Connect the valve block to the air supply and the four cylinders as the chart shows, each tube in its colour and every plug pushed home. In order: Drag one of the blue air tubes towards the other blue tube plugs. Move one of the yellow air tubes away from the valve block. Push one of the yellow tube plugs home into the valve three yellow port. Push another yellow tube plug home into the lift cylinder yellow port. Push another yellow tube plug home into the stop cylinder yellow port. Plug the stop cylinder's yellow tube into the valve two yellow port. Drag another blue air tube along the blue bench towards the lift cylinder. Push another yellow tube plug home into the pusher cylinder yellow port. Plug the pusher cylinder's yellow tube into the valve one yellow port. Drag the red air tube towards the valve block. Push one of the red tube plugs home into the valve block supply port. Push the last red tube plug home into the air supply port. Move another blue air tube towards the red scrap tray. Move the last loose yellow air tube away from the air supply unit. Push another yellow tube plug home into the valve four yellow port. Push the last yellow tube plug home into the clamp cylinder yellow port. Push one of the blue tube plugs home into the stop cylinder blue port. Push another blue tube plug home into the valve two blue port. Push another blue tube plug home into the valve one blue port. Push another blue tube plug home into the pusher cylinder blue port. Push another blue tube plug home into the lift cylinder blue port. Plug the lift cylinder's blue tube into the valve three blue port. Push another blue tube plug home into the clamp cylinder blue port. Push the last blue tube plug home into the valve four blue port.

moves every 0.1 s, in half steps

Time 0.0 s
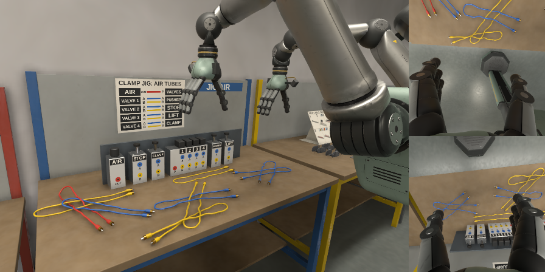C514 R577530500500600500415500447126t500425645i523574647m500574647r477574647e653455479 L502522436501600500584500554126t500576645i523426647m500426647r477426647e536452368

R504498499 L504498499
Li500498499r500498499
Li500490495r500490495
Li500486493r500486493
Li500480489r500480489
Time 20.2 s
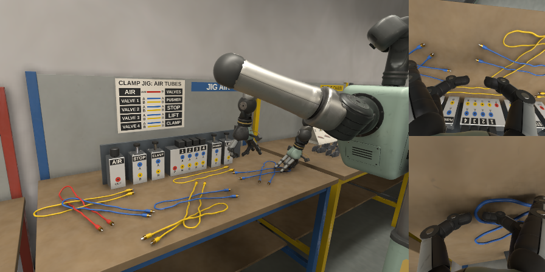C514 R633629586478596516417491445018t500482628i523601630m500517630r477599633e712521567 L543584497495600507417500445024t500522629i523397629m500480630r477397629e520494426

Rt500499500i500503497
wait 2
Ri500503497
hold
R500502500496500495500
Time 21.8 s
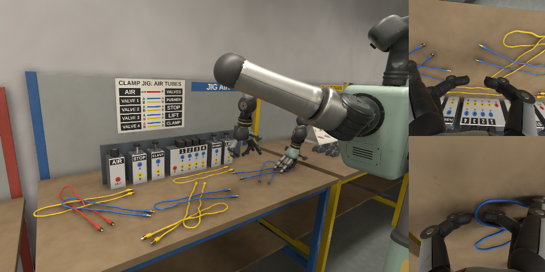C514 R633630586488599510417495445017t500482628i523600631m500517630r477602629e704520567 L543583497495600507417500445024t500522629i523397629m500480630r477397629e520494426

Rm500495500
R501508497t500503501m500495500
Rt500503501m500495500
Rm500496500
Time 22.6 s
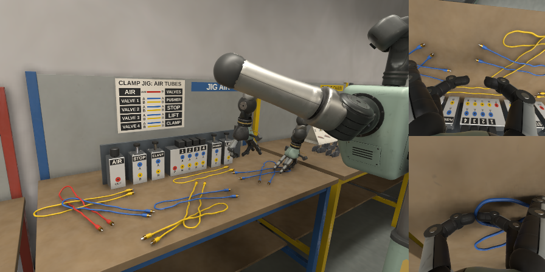C514 R633630586487599510417495445002t500488628i523600632m500507630r477602629e704520567 L543583497495600507417500445024t500522629i523397629m500480630r477397629e520494426

Rt500504501m500495500
hold
Rt500503499i500502498m500494497
Rt500510494i500499500m500482488r500497502
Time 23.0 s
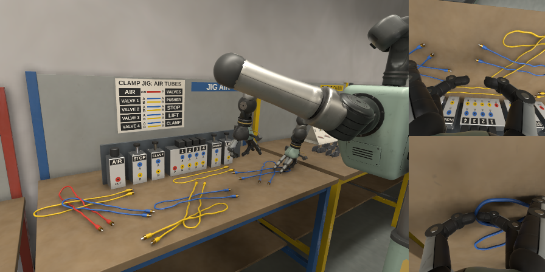C514 R633630586487599510417495445000t500489629i523600632m500507631r477602629e705520567 L543583497495600507417500445024t500522629i523397629m500480630r477397629e520494426

Rt500517488i500497503m500473477r500494505
Rt500519486i500495504m500471474r500493506
Ri500494505m500471475r500494505
Ri500492506r500494505
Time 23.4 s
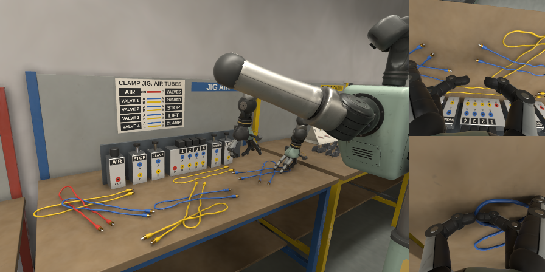C514 R633630586487599510417495445000t500489628i523598633m500506630r477597634e705520567 L543584497495600507417500445024t500522629i523397629m500480630r477397629e520494426

Rr500493505
Ri500493505
Ri500493505r500493505
hold
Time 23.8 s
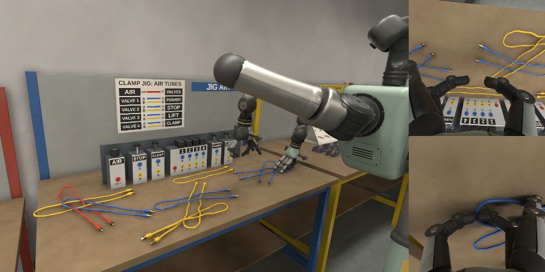C514 R632630586486599509417493444000t500489629i523594636m500506631r477594636e705520567 L543583497495600507417500445024t500522629i523397629m500480630r477397629e520494426

Rr500493504
Rr500494504
hold
Rt500519486r500493504
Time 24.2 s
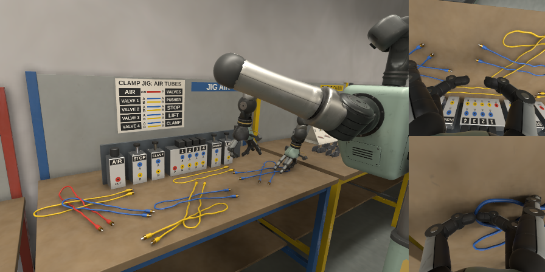C514 R632630586485599509417493444000t500489629i523594637m500506631r477593637e705521567 L543583497495600507417500445024t500522629i523397629m500480630r477397629e520494426

hold
R508500499503502497500
R509484501m500471474r500493504
R512462505504504501500r500493504
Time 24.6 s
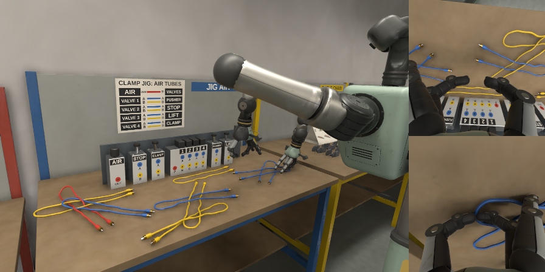C514 R633628586486599509417493445000t500489629i523590640m500506631r477588640e706520567 L543584497495600507417500445024t500522629i523397629m500480630r477397629e520494426

R517440507506506511500r500493504
R524432509507508515500t500518487m500472476r500493504
R524440509507508515500t500515490i500501500m500476482r500493503e563478486
R514460506506506511500t500512492i500499500m500481486r500493503e539484490
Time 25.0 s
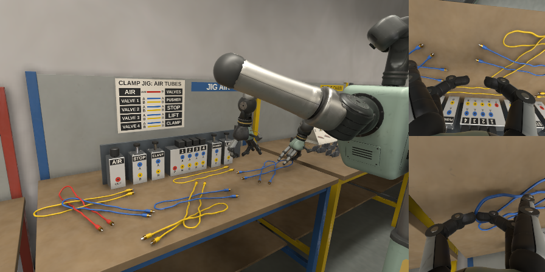C514 R637616588477596515415488449000t500489629i523586642m500506631r477580644e720515565 L543583497495600507417500445024t500522629i523397629m500480630r477397629e520494426

R505482503t500510494i500500499m500483489
R500496500i500499500
Ri500497502r500499500
Ri500494503r500501500
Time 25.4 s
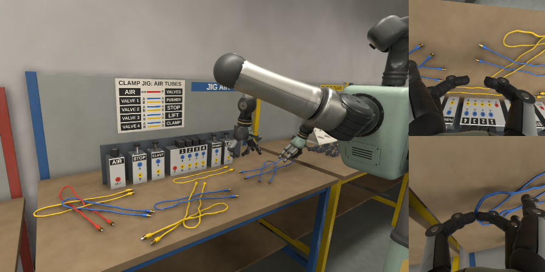C514 R637614589476596516414487450000t500489629i523585642m500506632r477576646e722514564 L543584497495600507417500445024t500522629i523397629m500480630r477397629e520494426

Ri500496502
R504486499499502503500i500499500
R505464503499506503500i500499500
R506436505499510503500i500498501
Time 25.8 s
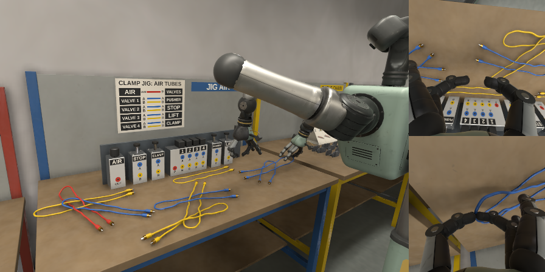C514 R638612589475595516414485451000t500489630i523581644m500506632r477577646e723513564 L543583497495600507417500445024t500522629i523397629m500480630r477397629e520494426

R506412506497514503500i500497501
R507394508497518505500i500497501
R507388508497520505500t500513492m500480485r500501499e515456487
R507388508497520505500t500514490m500477482e510454486
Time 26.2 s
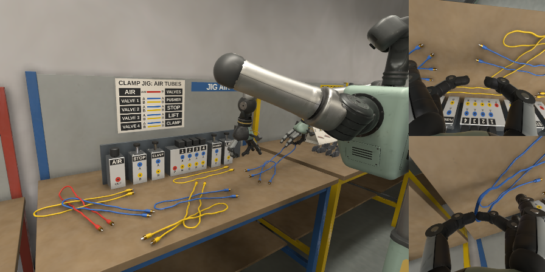C514 R639589591473595517409481463000t500489630i523578645m500506632r477577646e728505561 L543583497495600507417500445024t500522629i523397629m500480630r477397629e520494426

R507388508497518505500t500516489m500475480e508458487
R507390508497518505500t500518487m500473477e505462488
R507388510497518505500t500519485m500471473e501448483
R506388513498522507500t500520484m500470472e497434476
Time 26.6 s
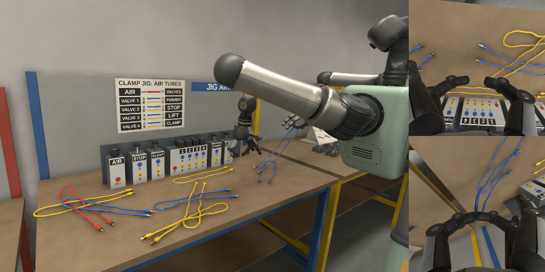C514 R640565593472594519406476477000t500489630i523577645m500506632r477578645e731496557 L543584497495600507417500445024t500522629i523397629m500480630r477397629e520494426

R504390518498530507500t500519485m500471474r500499501e490432476
R498396528499540511500t500517487i500499500m500473477e482434476
R489408539500552515500t500514490i500499501m500477483r500498501e474446483
R484418549503558516500t500516489m500475480r500499500e463458491
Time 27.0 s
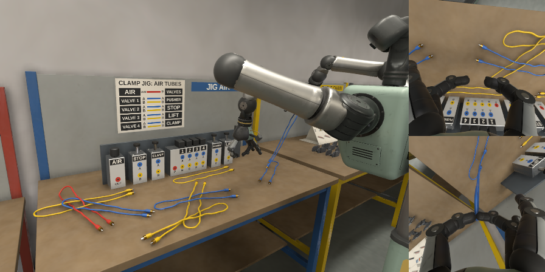C514 R640542600471592527405468506000t500489630i523577645m500506632r477577646e728482552 L543583497495600507417500445024t500522629i523397629m500480630r477397629e520494426

R481428552505562515500t500518486m500472476e452452488
R474448558504564513500t500520485i500501500m500470473e437456493
R466472565505562509500t500520484m500469471r500501500e413470504
R471508560504560505500e406490513
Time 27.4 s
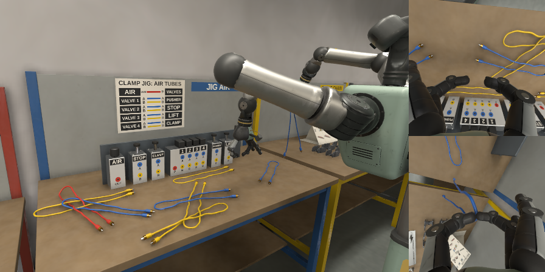C514 R634531613478589541421459546000t500489630i523578646m500506632r477577645e715473551 L543583497495600507417500445024t500522629i523397629m500480630r477397629e520494426

R483550539500554500500e419510517
R505576503497540497500i500500499e457520518
R530582463495520497500e507512508
R548580441495506497500e541512504
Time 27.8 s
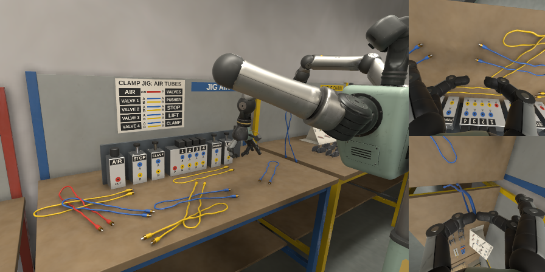C514 R633543617492589544438461568000t500489630i523577645m500506632r477577645e707475553 L542584498495600507417500445024t500522629i523397629m500480630r477397629e520494426

R552580431493502498500e546522506
R548580432491502499500t500519486m500471475e541530510
R545582436491502499500t500516489i500498501m500475480r500498500e539532511
R545582436491502497500t500513491i500495502m500480485r500497501e535532510
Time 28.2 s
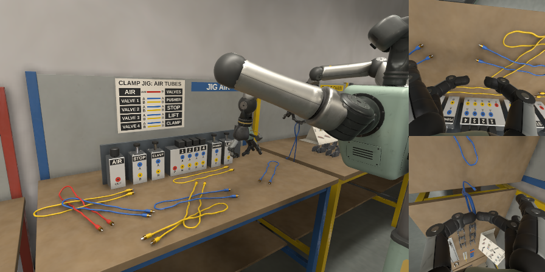C514 R644560603494592540439465571000t500489630i523578645m500506632r477577646e718481554 L543583497495600507417500445024t500522629i523397629m500480630r477397629e520494426

R546580433492502496500t500511493i500497502m500482488e533536511
R546578433493502498500i500499501r500501500e533544513
R546578433491502499500i500502500m500482487
R547576435491504499500i500502499r500502499
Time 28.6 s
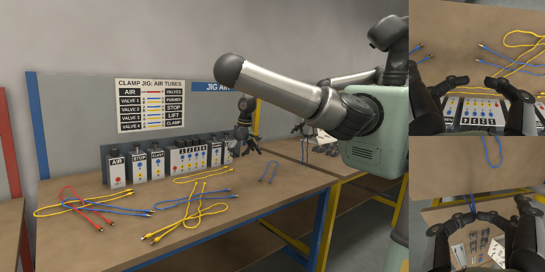C514 R653578589497594535439470574000t500489630i523575646m500506633r477576646e725489557 L543583497495600507417500445024t500522629i523397629m500480630r477397629e520494426

R546580433491504499500
R544578434491502499500
R544580434491502497500e513534507
R545578436491504499500t500512492m500481486e514546506
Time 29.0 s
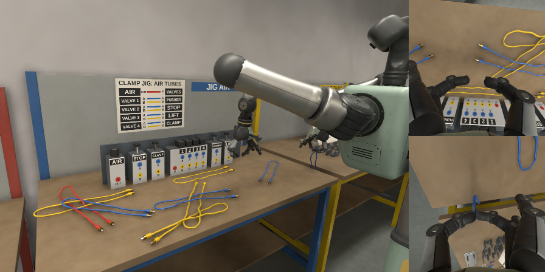C514 R664598573499596528441477577000t500489630i523577645m500506633r477577645e730498558 L543584497495600507417500445024t500522629i523397629m500480630r477397629e520494426

R546580433491504499500t500511492m500482487e525564507
R547578435491502499500e528570504
R545576437491502499500e527568500
R539570444489502499500e526560496
